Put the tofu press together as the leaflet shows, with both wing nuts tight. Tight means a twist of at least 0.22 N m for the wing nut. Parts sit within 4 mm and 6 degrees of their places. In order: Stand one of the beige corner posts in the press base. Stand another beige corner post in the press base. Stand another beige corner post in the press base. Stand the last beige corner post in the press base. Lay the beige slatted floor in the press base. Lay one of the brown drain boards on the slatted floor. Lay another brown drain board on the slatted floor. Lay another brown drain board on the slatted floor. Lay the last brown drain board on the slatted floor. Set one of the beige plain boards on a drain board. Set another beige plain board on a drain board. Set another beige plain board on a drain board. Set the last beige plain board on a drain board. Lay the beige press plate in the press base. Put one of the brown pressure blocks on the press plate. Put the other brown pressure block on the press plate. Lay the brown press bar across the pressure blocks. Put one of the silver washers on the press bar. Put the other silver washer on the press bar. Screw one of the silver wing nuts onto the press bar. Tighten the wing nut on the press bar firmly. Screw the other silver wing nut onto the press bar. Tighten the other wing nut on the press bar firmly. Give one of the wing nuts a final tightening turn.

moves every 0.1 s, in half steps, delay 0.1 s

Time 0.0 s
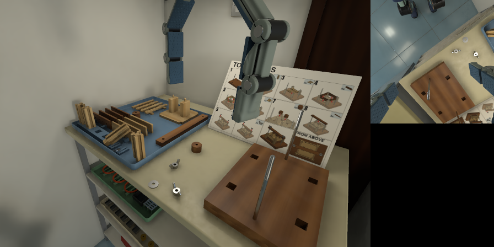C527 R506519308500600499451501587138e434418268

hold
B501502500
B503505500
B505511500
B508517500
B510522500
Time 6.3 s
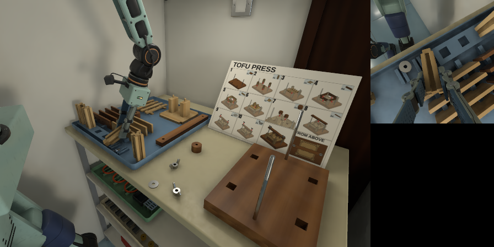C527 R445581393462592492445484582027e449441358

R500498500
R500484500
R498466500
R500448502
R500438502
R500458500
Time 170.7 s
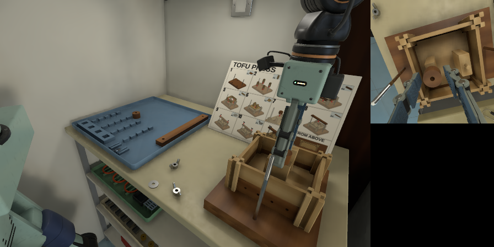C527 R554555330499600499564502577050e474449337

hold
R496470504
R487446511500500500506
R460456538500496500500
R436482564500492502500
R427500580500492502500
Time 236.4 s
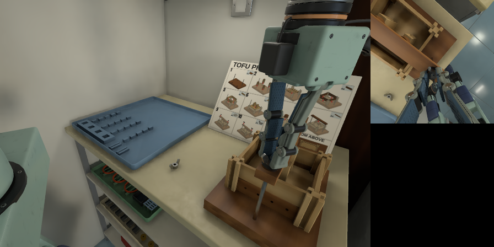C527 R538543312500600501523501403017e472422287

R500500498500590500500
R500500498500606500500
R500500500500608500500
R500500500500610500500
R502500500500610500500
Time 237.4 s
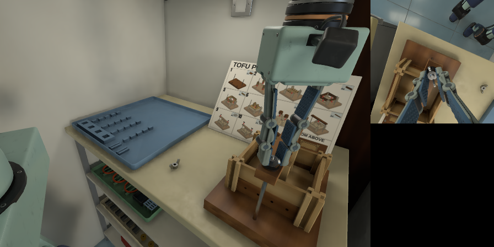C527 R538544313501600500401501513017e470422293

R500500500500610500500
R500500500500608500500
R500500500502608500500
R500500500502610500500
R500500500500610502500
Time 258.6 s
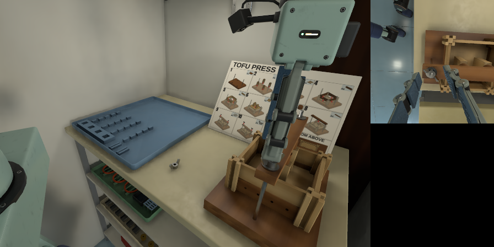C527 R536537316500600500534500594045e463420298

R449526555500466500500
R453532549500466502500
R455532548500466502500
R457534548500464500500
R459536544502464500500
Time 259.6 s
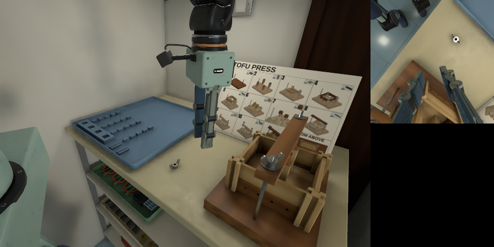C527 R511554343500600499468501595035e461421306

R462540542502464500500
R464546542502466500500
R464550542500466500500
R461558544500464500500
R464564542502468500500
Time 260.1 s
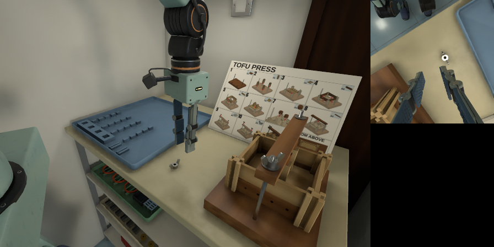C527 R500567355501600499439502579035e465426316

R476560529502478500500
R489548513500488500500
R496530504
R498512500
R498502500502500500500
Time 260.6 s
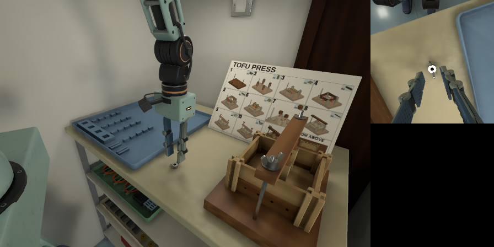C527 R494581362501600498425502566035e469434327

hold
hold
R500512498
R500524496500502500500
R498526498
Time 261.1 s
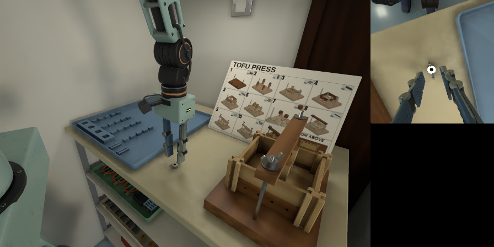C527 R494582362501600499425501566035e470435328

R498520502
R500516502
R502514500
R502510500
R500506500
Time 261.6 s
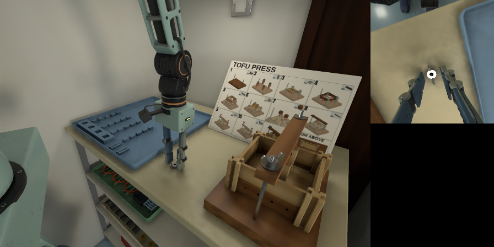C527 R494588361501600499426501567035e473438331

hold
hold
R500500500500500500475
hold
hold
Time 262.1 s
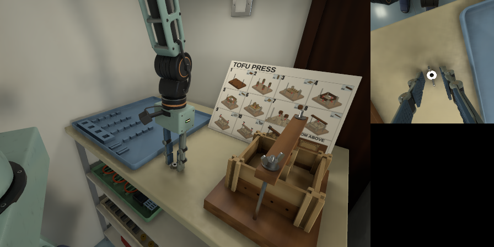C527 R494588361501600499426501567033e473439331

hold
hold
hold
R500498500
R500484500
R502464500
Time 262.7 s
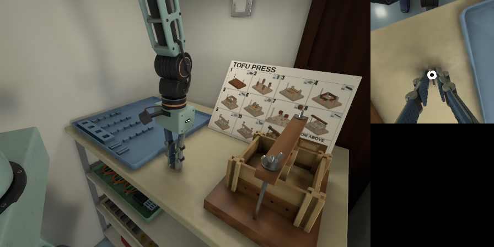C527 R494588361501600499426501567017e473439331

R502444500
R500436500
R500458500
hold
hold
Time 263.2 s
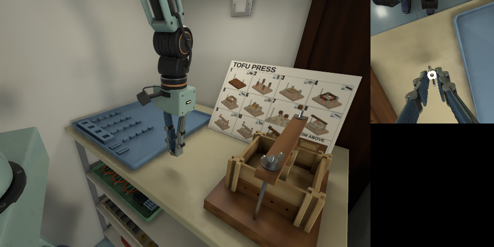C527 R494576361501600500426501567017e467431324

hold
R508478498500492500500
R518458499500484500500
R528456500500476500500
R534462500500468500500
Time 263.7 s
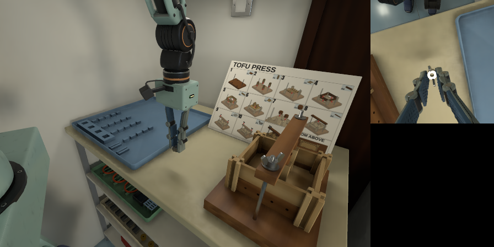C527 R496571361501600499422501563017e467429320

R538468500500464500500
R538474500500464500500
R538476500500464500500
R540476500500464500500e509500490
R540478500500464500500e510502493
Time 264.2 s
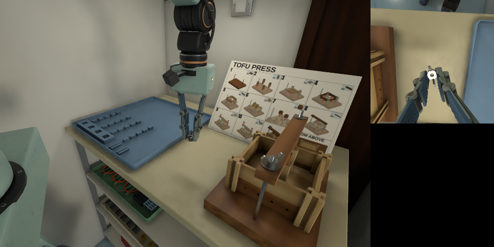C527 R506562361501600500406501533017e470427314

R540480500500464500500
R538480500500464500500
R538482502500464498500
R538484502500464498500
R538484500500464500500
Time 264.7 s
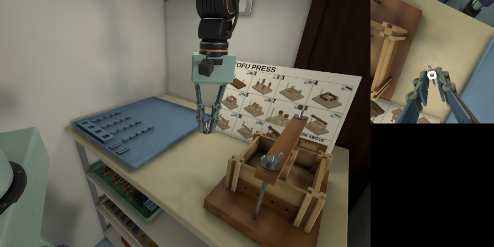C527 R517557361501600500400501499017e474428311

R536484500500464500500
R536484500500464500500
R536484502500464500500
R536486500500466500500
R536484500500464498500
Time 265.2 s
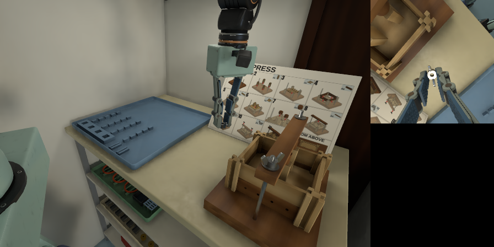C527 R527552361501600500406501465017e480430309

R536484500500464498500
R536484500500464500500
R536484500500464500500
R536484500500464500500
R536486500500464500500
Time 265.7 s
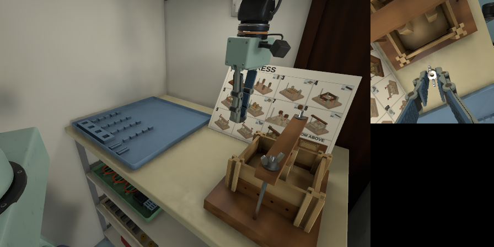C527 R537548361501600501424501435017e485433307

R538486500500464500500
R536486500500464500500
R536486500500464498500
R536484500500464498500
R536484500500466500500
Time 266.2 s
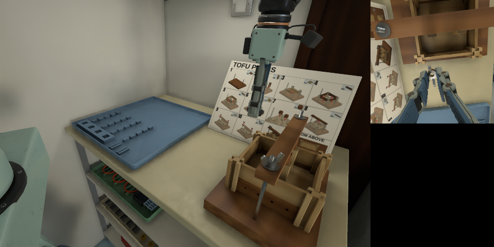C527 R547544361501600501452501413017e491437305

R540484500500466500500
R542486500500464500500
R540486502500464500500
R542486500500464500500
R544488501500464500500
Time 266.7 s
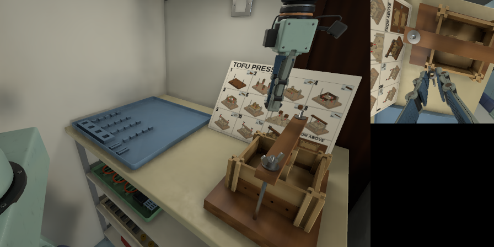C527 R558539361500600501484501401017e498442305

R544488501500464498500
R546490501500464498500
R548488501500464500500
R550492501500466500500
R542504502500472498500
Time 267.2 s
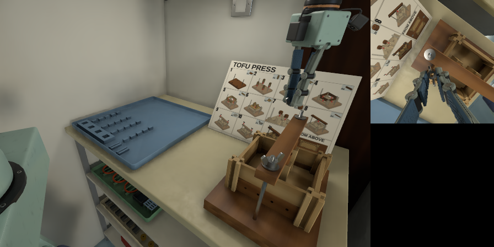C527 R571536361500600501519501402017e506451306

R532514504500480498500
R518514503500490498500
R504510500
R498504498
R500500500500500500500
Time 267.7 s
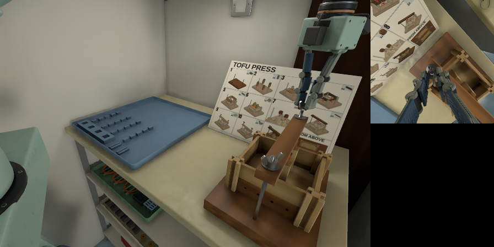C527 R578538361500600501534500406017e510458308

hold
hold
hold
hold
R498504500
R498506500502498500500
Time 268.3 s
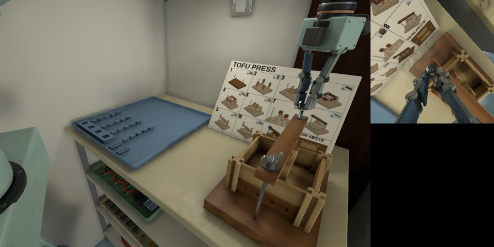C527 R578538361500600501534500406017e510458308

R500506500
R500506498
R500506498
R500506498
R500508498
